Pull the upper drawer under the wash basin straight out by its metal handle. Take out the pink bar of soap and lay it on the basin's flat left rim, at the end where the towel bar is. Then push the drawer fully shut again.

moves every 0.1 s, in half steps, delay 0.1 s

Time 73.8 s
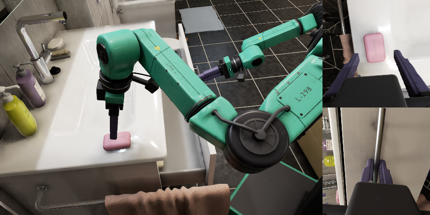C545 R517659447406534493534594502010e637608465 L459615353475597503494495600067e530581308

R408494494 L518462499e498478494
R414494494 L510478500
R420496494
R432496495
R446496497
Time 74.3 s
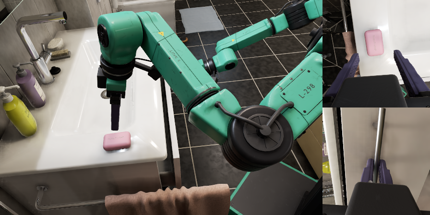C545 R494659445406534493534594502010e615603461 L461610353475597503494495600067e530578307

R462494498
R472494497
R482494499
R488494499
R492494500
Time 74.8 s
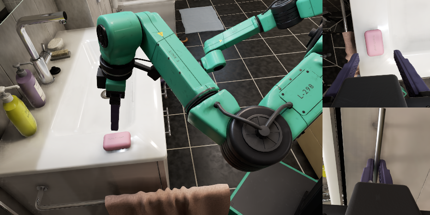C545 R484659445406535493534594502010e600597453 L461610353475597503494495600067e530578307

R490494500
R488494501
hold
hold
R490494500 L500500500
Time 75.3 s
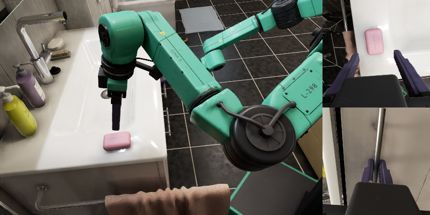C545 R484659445407535493535594502010e599596452 L461609353475597504494495600067e530578307

L500500500
R490494498500500502524
R492494500
hold
R500502498
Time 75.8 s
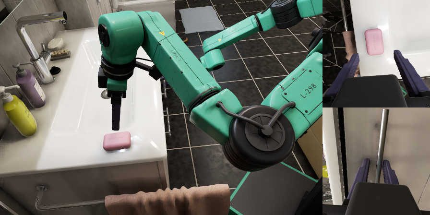C545 R484659445406534493534594502033e599596452 L461610353475597503494495600067e530578307

R508498498
R520494499
R536490500
R548482504 L506496500
R556478503
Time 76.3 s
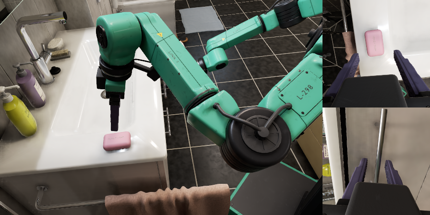C545 R488657445406534493534594502034e604599457 L461610353476597504494495600067e530578307

R560478503
R558478503
R554480503
R540486502
hold
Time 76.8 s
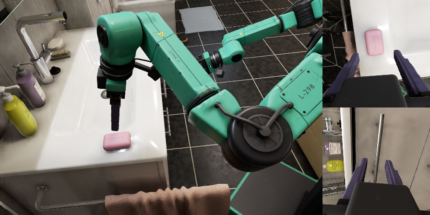C545 R503651446406534494534594503034e626605465 L461610353476597504494495600067e530578307

hold
R502498498
hold
hold
hold
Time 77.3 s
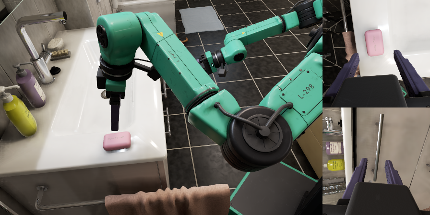C545 R504651446406534493534594502034e627606465 L461610353475597504494495600067e530578307

hold
R504500500
hold
hold
hold
hold
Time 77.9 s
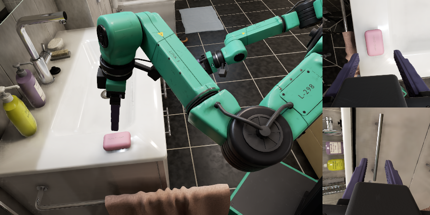C545 R504651446406534493534594502034e627606465 L461610353475597504494495600067e530578307

hold
hold
hold
hold
hold
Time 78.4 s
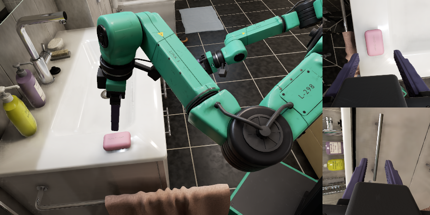C545 R504651446406534493534594502034e627606465 L461610353475597504494495600067e530578307

done
